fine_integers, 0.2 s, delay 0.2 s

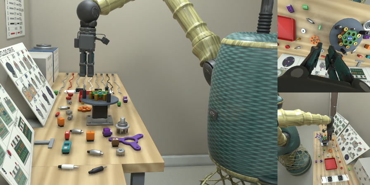R 634 -258 180, 1 -1 -100, 14 99 -1, 21. Camera 667 894 375, -21 -95 -23, -98 20 5
63423,-25776,17972,2186,31202,-115,2121

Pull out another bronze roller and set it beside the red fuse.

62883,-20779,17030,11288,29202,-76,2124
